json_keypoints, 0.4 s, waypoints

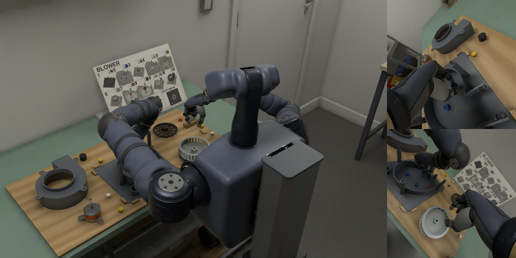R 469 -171 184, 0 0 -100, 91 41 0, 14, tips 15 27 124, 16 67 126, 6 44 74, -10 41 66, -21 39 60. L 569 59 63, 0 0 -100, 7 -100 0, 5, tips 15 -32 124, 16 -60 125, 7 -45 63, -10 -43 55, -22 -42 51. Base. Camera -538 649 1050, 64 -52 -57, -62 -79 2
{"right": {"points": [468.9, -170.8, 304.4, 453.5, -178.0, 184.4, 484.4, -164.0, 184.4], "thumb": [14.7, 26.6, 124.3], "index": [15.5, 67.3, 125.8], "middle": [6.3, 43.6, 74.1], "ring": [-9.9, 40.6, 66.3], "little": [-21.4, 38.7, 59.8]}, "left": {"points": [569.7, 59.1, 183.2, 570.2, 46.9, 63.2, 568.4, 71.9, 63.2], "thumb": [15.3, -32.5, 123.8], "index": [15.6, -59.8, 125.2], "middle": [6.5, -45.1, 63.0], "ring": [-10.1, -43.2, 55.5], "little": [-21.9, -41.7, 50.7]}, "base": [0.0, 0.0, 0.000]}

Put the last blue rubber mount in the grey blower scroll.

{"right": {"points": [469.0, -170.5, 304.7, 453.8, -177.6, 184.7, 484.3, -163.8, 184.7], "thumb": [14.6, 26.7, 124.3], "index": [15.4, 67.0, 125.7], "middle": [6.2, 43.7, 74.3], "ring": [-9.9, 40.7, 65.8], "little": [-21.2, 38.7, 59.8]}, "left": {"points": [569.7, 60.0, 170.9, 569.9, 50.4, 50.9, 568.5, 70.3, 50.9], "thumb": [15.7, -39.5, 122.0], "index": [16.6, -52.9, 123.1], "middle": [6.5, -45.1, 62.8], "ring": [-10.2, -43.5, 55.2], "little": [-21.3, -41.1, 50.8]}}
